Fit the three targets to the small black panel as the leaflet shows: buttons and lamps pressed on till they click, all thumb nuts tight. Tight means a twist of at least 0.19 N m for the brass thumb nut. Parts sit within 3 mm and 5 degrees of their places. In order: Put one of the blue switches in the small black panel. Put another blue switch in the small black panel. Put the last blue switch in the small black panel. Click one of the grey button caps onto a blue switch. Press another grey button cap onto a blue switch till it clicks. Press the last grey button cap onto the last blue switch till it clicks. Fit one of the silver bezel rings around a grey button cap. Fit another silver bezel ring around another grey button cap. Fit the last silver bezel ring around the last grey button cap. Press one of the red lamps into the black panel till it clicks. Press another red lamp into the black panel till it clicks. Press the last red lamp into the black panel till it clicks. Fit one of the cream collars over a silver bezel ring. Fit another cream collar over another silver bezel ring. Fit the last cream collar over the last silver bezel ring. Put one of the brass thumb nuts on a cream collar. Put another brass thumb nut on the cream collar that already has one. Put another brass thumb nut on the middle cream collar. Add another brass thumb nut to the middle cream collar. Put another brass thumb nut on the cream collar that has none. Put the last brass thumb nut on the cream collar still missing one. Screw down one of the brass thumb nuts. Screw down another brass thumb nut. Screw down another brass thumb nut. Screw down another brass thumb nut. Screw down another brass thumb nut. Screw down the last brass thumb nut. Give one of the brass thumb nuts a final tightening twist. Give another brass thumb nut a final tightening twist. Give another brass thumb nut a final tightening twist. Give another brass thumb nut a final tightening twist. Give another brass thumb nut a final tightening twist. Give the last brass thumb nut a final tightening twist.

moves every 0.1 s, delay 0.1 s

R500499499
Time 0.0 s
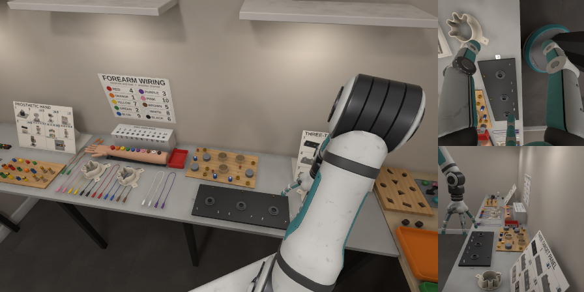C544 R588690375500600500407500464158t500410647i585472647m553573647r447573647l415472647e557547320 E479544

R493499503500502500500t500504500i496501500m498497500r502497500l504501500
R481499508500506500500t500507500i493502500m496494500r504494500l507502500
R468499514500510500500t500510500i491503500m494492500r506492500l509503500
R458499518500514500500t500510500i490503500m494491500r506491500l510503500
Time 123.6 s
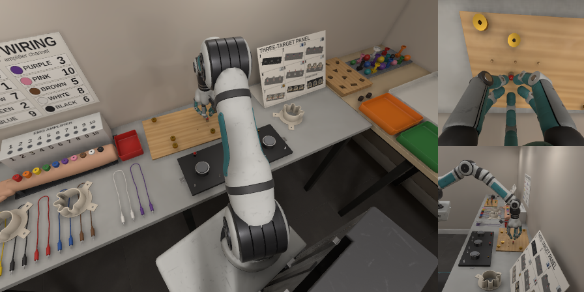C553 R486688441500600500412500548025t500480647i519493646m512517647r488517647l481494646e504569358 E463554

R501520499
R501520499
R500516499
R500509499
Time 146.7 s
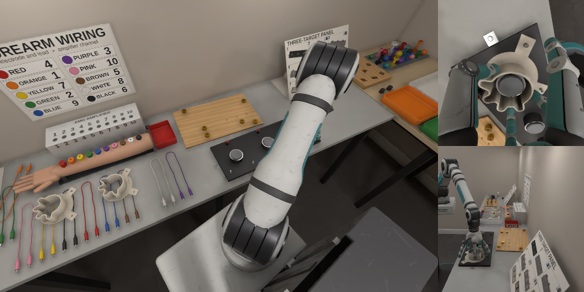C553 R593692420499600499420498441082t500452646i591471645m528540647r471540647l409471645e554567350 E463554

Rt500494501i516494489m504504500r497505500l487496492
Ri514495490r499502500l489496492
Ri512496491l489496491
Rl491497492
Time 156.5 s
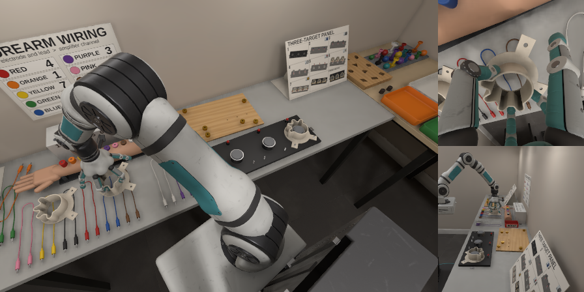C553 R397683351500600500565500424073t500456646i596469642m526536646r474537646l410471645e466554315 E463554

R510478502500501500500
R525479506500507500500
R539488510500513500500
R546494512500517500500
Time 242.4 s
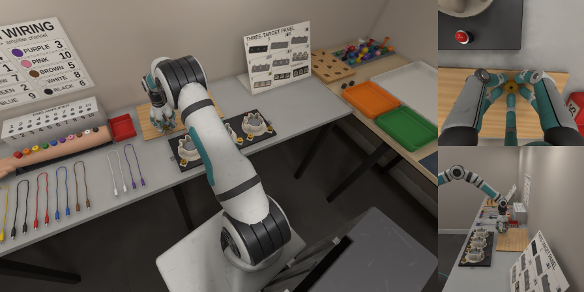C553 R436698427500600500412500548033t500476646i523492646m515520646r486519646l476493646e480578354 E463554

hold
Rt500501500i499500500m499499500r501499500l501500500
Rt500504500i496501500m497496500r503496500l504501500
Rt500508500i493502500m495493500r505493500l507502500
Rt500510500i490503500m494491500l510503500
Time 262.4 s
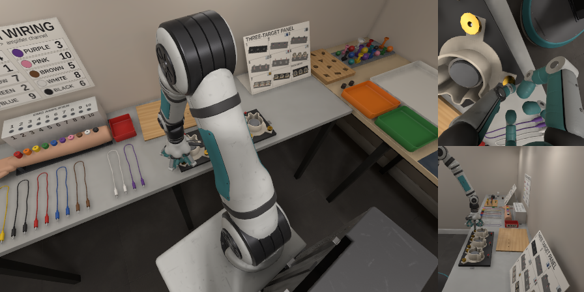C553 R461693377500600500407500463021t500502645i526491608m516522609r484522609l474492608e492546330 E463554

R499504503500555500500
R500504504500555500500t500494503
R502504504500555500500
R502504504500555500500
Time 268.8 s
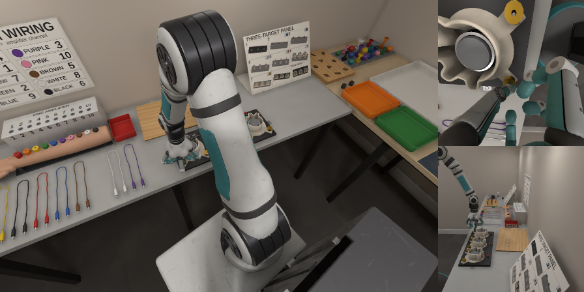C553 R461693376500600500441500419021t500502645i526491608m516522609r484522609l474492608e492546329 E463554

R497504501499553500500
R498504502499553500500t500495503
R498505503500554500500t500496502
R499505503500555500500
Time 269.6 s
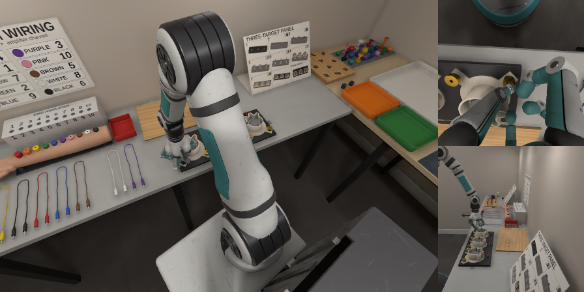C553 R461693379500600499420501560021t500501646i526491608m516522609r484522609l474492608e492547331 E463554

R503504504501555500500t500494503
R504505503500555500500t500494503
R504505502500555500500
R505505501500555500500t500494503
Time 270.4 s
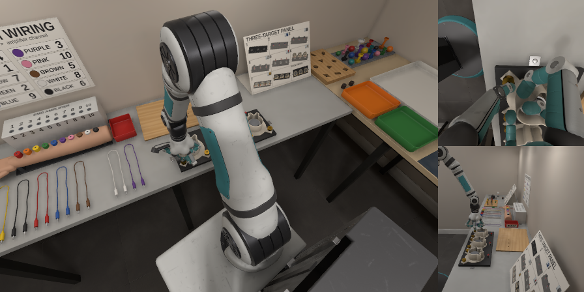C553 R463693379500600500563500578020t500500646i526491608m516522609r484522609l474492608e493546331 E463554

R505505497500554500500
R504505496500553500500
R503505496499552500500t500494504
R503505495499552500500
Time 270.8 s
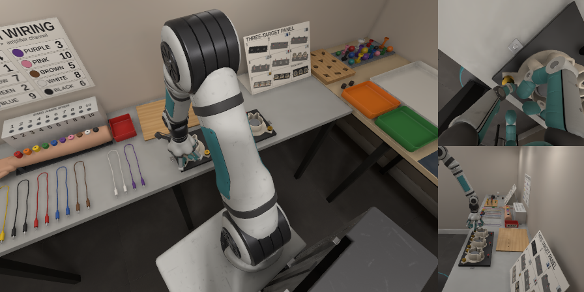C553 R464693378499600500599501511021t500501646i526491608m516522609r484522609l474492608e494546330 E463554

R502505495500553499500
R501505495500553499500
R500505495499549500500t500495502
R501502496499531500500
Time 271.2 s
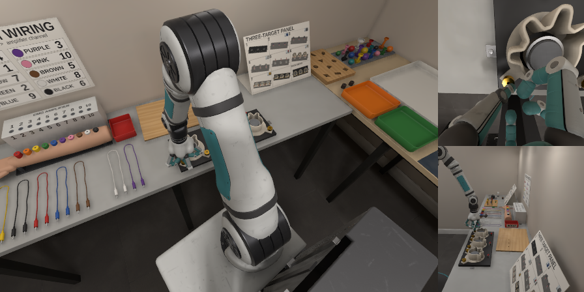C553 R464693377499600500577501436021t500502646i526491608m516522609r484522609l474492608e493545329 E463554

R502499498499509500500t500494503
R502498499500481500500t500492504
R502499501500461500500
R502500502500466500500t500494503
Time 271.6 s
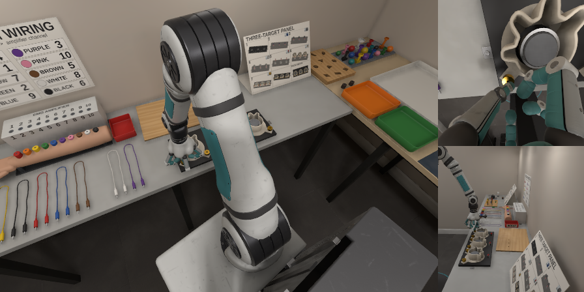C553 R464693376500600500591500458022t500498648i526491608m516522609r484522609l474492608e494545329 E463554

R501500501500485500500
Rt500495502
R501501500t500497501
R501501500500500500500
R501501501500485500500
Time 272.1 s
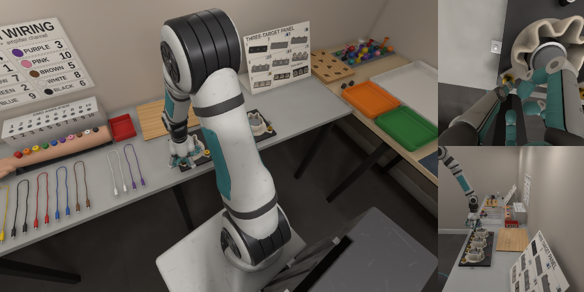C553 R464693377500600500596500471022t500497648i526491608m516522609r484522609l474492608e494545329 E463554

R501501503500465500500t500499500
R501500503500453501500
R501500503500449501500
R500500503500448500500t500500499
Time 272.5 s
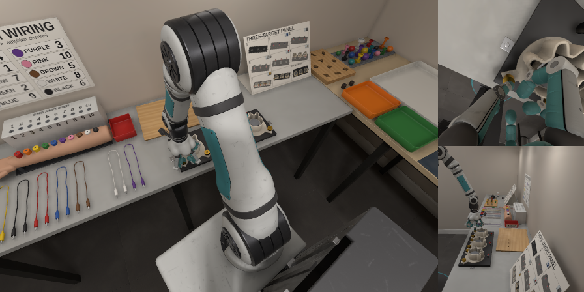C553 R464693378500600500597500523022t500497648i526491608m516522609r484522609l474492608e494545330 E463554

R499500503500448500500
R498500503500447500500t500499500
R498499502500446500500t500500501
R498499501500446501500t500501500
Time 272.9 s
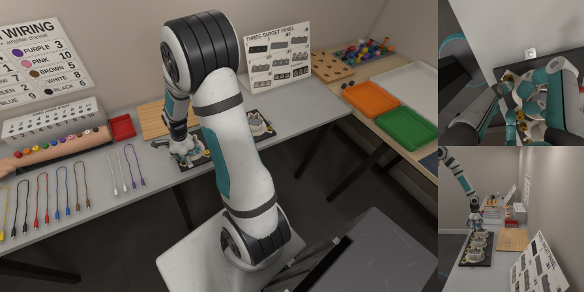C553 R463693379500600500552500585022t500497647i526491608m516522609r484522609l474492608e493546330 E463554

R497500500500447501500t500501500
R497500500500447500500t500502499
R497499499501446500500
R498499498500446501500t500502500
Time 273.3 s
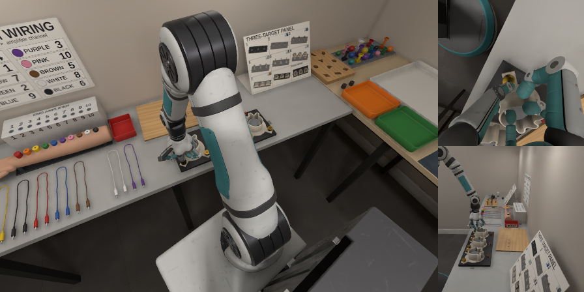C553 R462693379500600500475500597021t500499647i526491608m516522609r484522609l474492608e492546330 E463554

R498499498500447500500t500501500
R499499498500447500500
R499500497500446500500
R500500496500446500500
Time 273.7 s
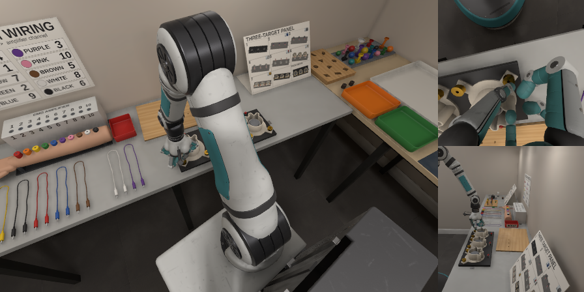C553 R461693378500600500413500549020t500500647i526491608m516522609r484522609l474492608e492546330 E463554

R500499496500447500500
R501499496500447501500
R502499496500447501500
R502502497500462500500
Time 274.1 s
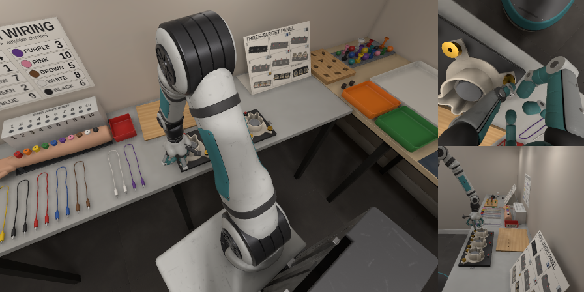C553 R460693377500600500404500472020t500500647i526491608m516522609r484522609l474492608e492546329 E463554

R501505498
R500505500500513500500
R500505501500538500500
R499505502500551500500t500498501
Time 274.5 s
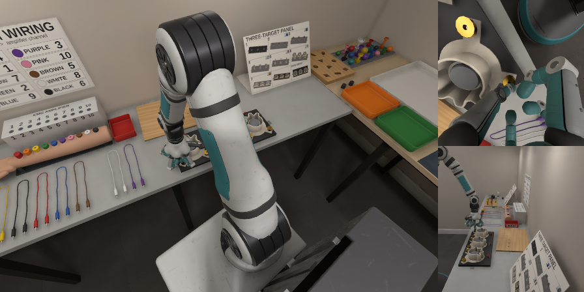C553 R460693377500600500407500464021t500502646i526491608m516522609r484522609l474492608e491546330 E463554

R499505503500554500500
R500505504500555500500t500497502
R501504504500555500500t500496502
R501504504500555501500
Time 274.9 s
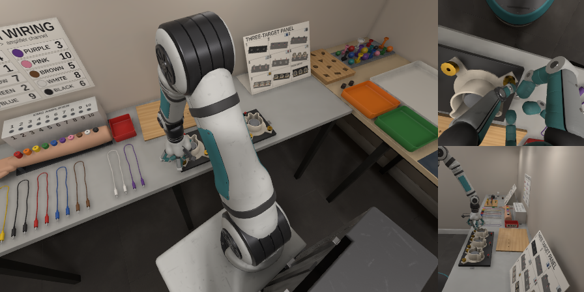C553 R461693378500600500409500541021t500502646i526491608m516522609r484522609l474492608e491547331 E463554

R502505503500555501500
R504505503500555500500t500496502
R504505502500555500500
R505504502500555500500t500495503
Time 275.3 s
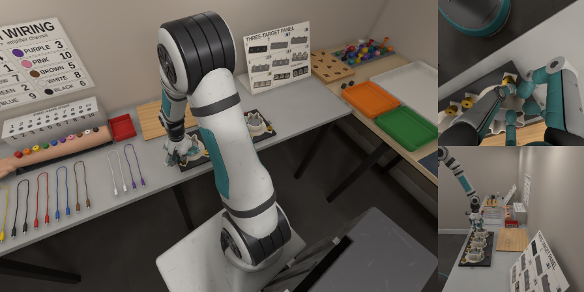C553 R461693379500600500466500594021t500501645i526491608m516522609r484522609l474492608e492547331 E463554

R505504501500555500500
R505504500500555500500t500495503
R506505499500555500500
R506505498500555500500t500494503
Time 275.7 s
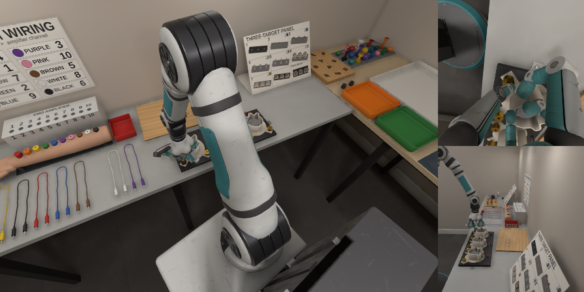C553 R463693379500600500553500585021t500501646i526491608m516522609r484522609l474492608e493546331 E463554

R505505497500555500500
R504505496499554500500
R504505495499553500500
R504506495500552500500t500493504
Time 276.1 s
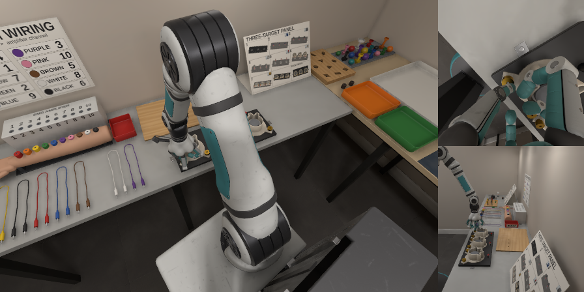C553 R464693379500600500595500532021t500502645i526491608m516522609r484522609l474492608e493546330 E463554

R503506494500552500500
R502507493499553500500
R501507492498553500500t500491505
R501507492498543499500
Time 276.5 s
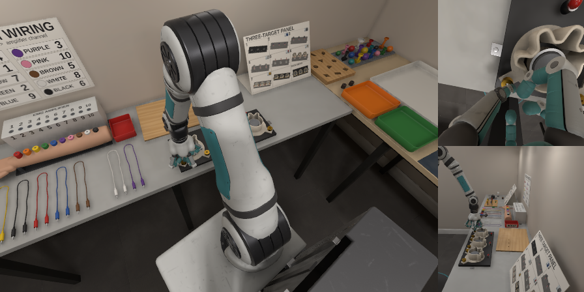C553 R464694378499600501590501457022t500504645i526491608m516522609r484522609l474492608e493546330 E463554

R501507493499523499500t500488506
hold
Rt500487506
hold
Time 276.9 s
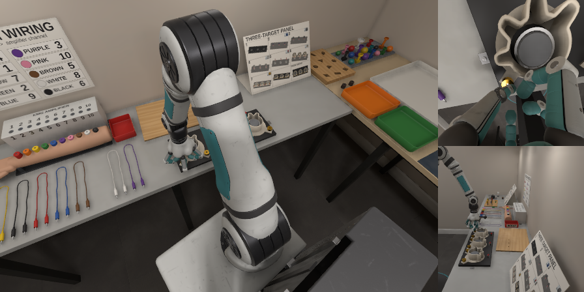C553 R463694377500600501574501433022t500503645i526491608m516522609r484522609l474492608e493546330 E463554

R501502495t500487507
R501490496
R503483499499493500500t500488506
R509485503500475500500t500499500
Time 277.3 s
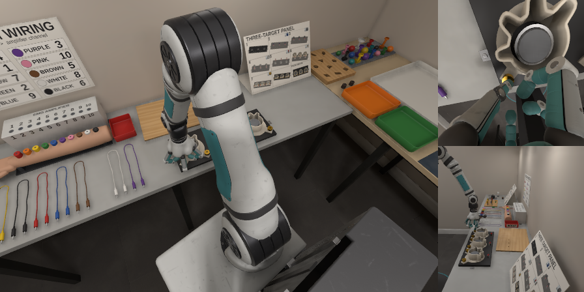C553 R464690376500600500577500436026t500491651i526491608m516522609r484522609l474492608e495543327 E463554

R512491504500460501500t500506497
R510495504500453501500t500509495
R508498503500451500500t500507496
R508499503500451500500
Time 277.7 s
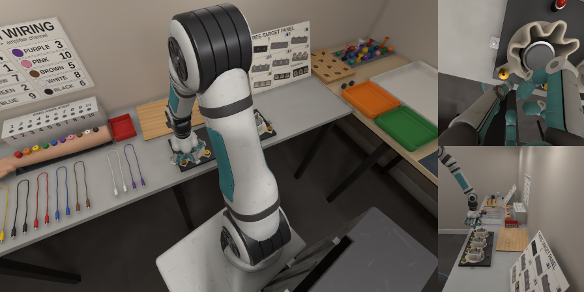C553 R468687378500600500600500496021t500498647i526491608m516522609r484522609l474492608e498542326 E463554

R508499503500451500500
R508499503500451500500t500501500
R507499502500450500500
R507499502500450500500
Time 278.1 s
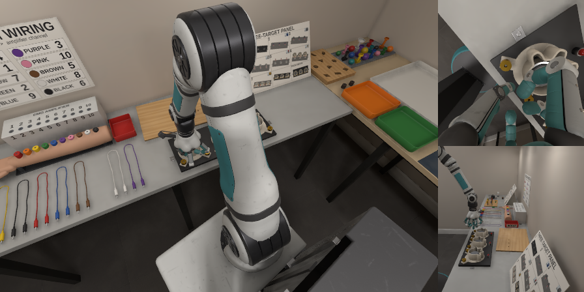C553 R471687379500600500576500565020t500500647i526491608m516522609r484522609l474492608e499542327 E463554

R507499503500451500500
R508499503500451500500
R508499503500450500500
R507499503500450501500
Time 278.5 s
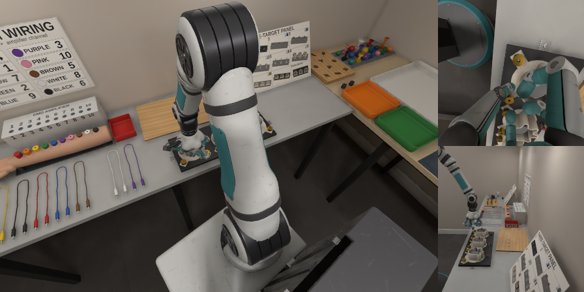C553 R474687381500600500513500599020t500500647i526491608m516522609r484522609l474492608e500542327 E463554

R507499503500451501500
R508500503501451500500
R508500502501451500500
R507499502500450500500
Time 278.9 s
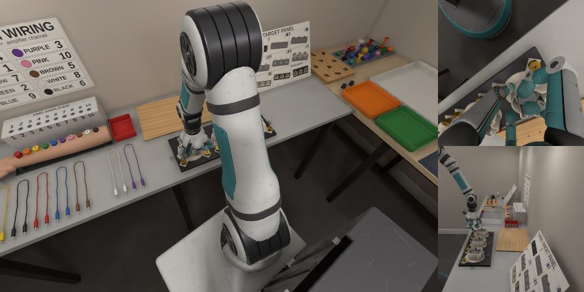C553 R477687382500600500443500582020t500500647i526491608m516522609r484522609l474492608e502542328 E463554

R507499503500450500500
R507500503500451500500
R508500502500451500500
R508499502500450500500
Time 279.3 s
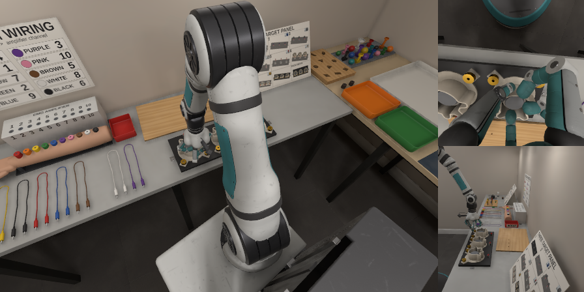C553 R480687383500600499402500522020t500500647i526491608m516522609r484522609l474492608e503542328 E463554

R507499502501450500500
R507500503501451500500
R508500503500451500500
R508500503500451500500
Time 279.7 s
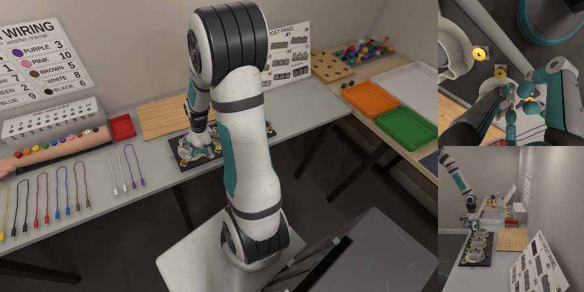C553 R483687385500600500413500450020t500500647i526491608m516522609r484522609l474492608e504542329 E463554

R507500502500451500500
R507500502500450500500
R507500503501451500500
R507501502501457500500
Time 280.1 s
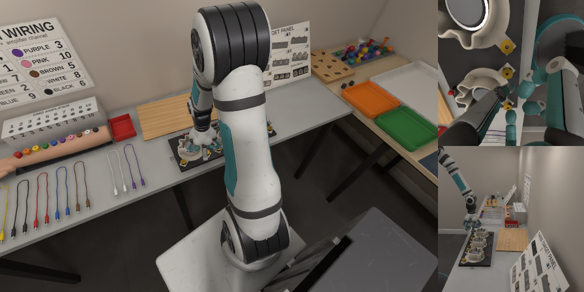C553 R485688386500600500470500405020t500500647i526491608m516522609r484522609l474492608e505542330 E463554

R506502501500464500500
R504506501500479500500
R503510501500493500500
R503507500
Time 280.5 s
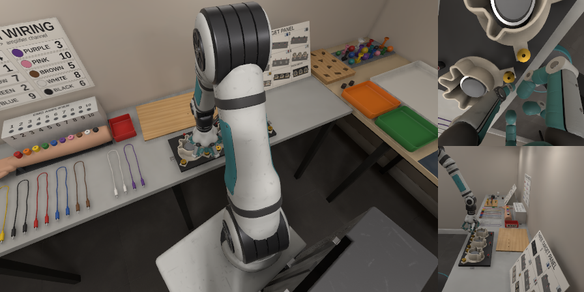C553 R487690387500600500503500400020t500500647i526491608m516522609r484522609l474492608e505544332 E463554

R502502500
hold
hold
R500504499500499500500
R499507499500503500500
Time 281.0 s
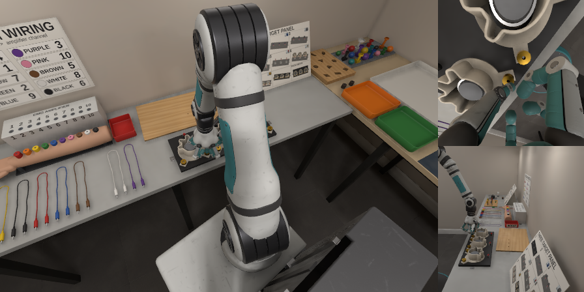C553 R487691387500600500503500400020t500500647i526491608m516522609r484522609l474492608e505545333 E463554

R498505500500521500500
R498503499500540500500
R497503499500550500500t500497501
R497503500500552500500t500497502
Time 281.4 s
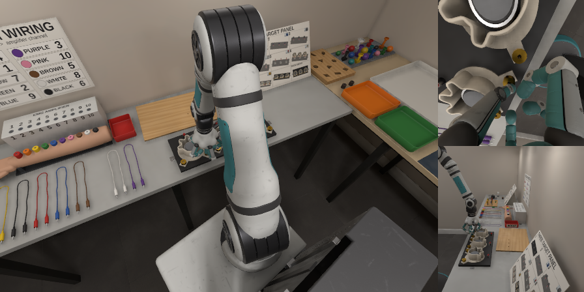C553 R486693388500600500465500406021t500502645i526491608m516522609r484522609l474492608e504545334 E463554

R497503501500552500500t500496502
R497502501500552500500
R498503502500552500500t500495503
R499503503500553501500
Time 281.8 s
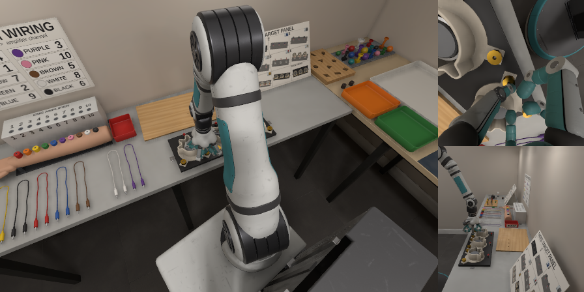C553 R485693388500600500410500457021t500502645i526491608m516522609r484522609l474492608e503546335 E463554

R499503503500554501500t500495503
R500503503500554500500
R501503503500554500500t500494503
R502503503500554500500
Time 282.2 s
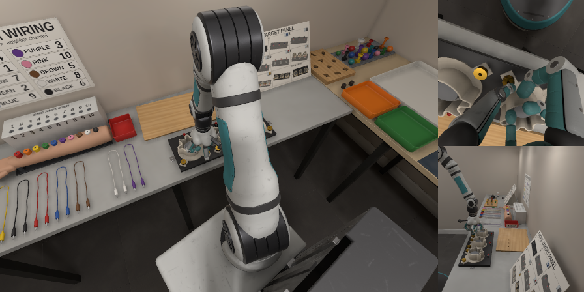C553 R485693390500600500406500534021t500502646i526491608m516522609r484522609l474492608e503546335 E463554

R503503503499554500500
R503503502499554500500
R504503502500554500500t500493504
R505503501500555500500
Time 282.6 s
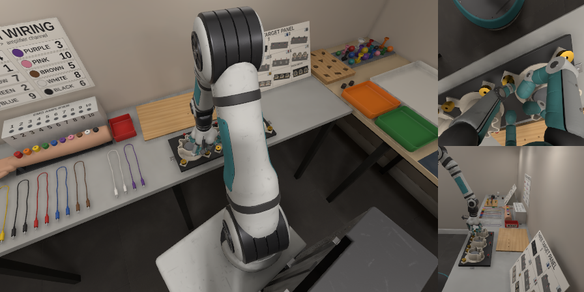C553 R486693391500600500459500591021t500501646i526491608m516522609r484522609l474492608e504546336 E463554

R505503500500555500500
R505504499500554500500
R505504498500554500500
R505504497500554500500t500492504
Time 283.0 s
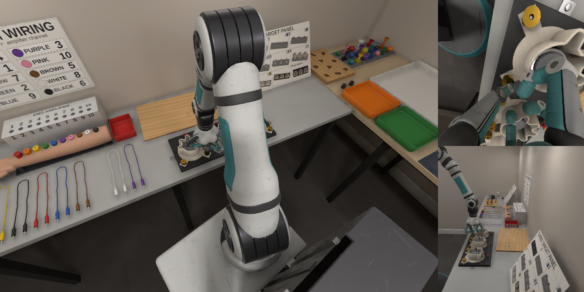C553 R487693391500600500538500593021t500501646i526491608m516522609r484522609l474492608e505546336 E463554

R504504496500554500500
R503504495500554500500
R503504495499554500500
R502504495499553500500t500491504
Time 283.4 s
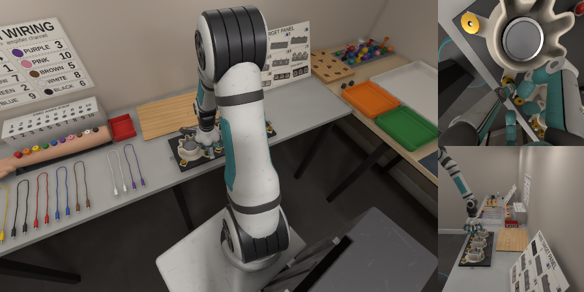C553 R489693390500600501593500538021t500502646i526491608m516522609r484522609l474492608e505546335 E463554

R501504494499552500500
R500504494500552500500
R500503494500552500500t500490505
R499503495499552500500
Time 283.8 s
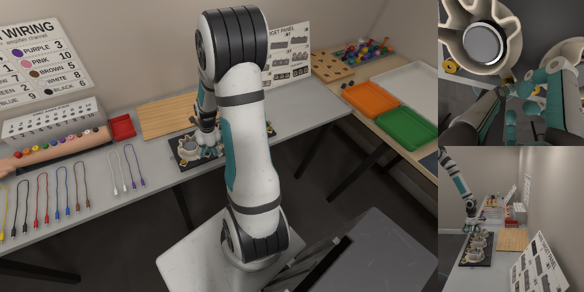C553 R489693389500600501593501462021t500501645i526491608m516522609r484522609l474492608e505545334 E463554

R498503495499550500500t500490505
R498501496500534500500
R499498498
R500497500500486500500t500491505
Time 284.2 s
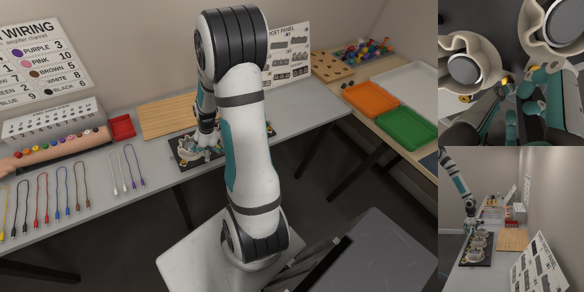C553 R488693387500600500556500417021t500499647i526491608m516522609r484522609l474492608e505545334 E463554

R501498502500463500500t500493504
R502500502500452500500
R503500503500449500500
R502500503500448500500t500498500
